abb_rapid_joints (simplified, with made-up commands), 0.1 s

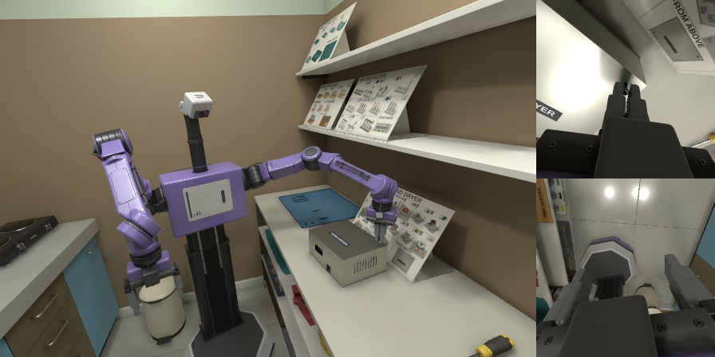R joints 156 7 4 103 7 -64 24, 500 -250 214, 0 0 -100, -1 -100 0, 94. L joints 122 55 36 62 -33 -91 134, 563 527 148, 1 0 -100, 93 38 0, 7. Torso joints 786. Base. Camera 1103 -207 682, -85 43 -30, 47 88 -8
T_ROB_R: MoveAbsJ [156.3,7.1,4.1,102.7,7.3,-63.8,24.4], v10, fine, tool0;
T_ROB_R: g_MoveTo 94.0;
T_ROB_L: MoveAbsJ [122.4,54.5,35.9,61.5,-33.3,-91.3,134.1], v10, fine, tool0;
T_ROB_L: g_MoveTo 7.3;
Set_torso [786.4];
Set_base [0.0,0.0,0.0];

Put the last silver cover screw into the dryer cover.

T_ROB_L: MoveAbsJ [122.3,54.8,35.8,61.8,-33.6,-90.8,133.9], v20, fine, tool0;
T_ROB_L: g_MoveTo 0.4;
